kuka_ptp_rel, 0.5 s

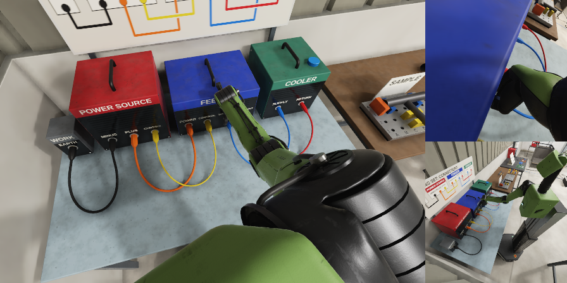R joints 24 21 61 -83 106, 530 -402 72, 26 25 -93, -33 -89 -33, 12, tips 12 30 124, 23 57 125, 6 57 125, -10 42 56. Torso joints 909. Base. Head -33 58. Camera 103 -37 800, 45 -29 -85, -55 -84 0

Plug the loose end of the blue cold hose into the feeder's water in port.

PTP_REL {A1 -0.57, A2 0.05, A3 0.98, A4 -0.41, A5 0.19}
GRIP(0.0)
SET_index({index_x 0.6, index_y 1.2, index_z 1.4})
SET_ring({ring_x 0.0, ring_y 1.3, ring_z -0.4})
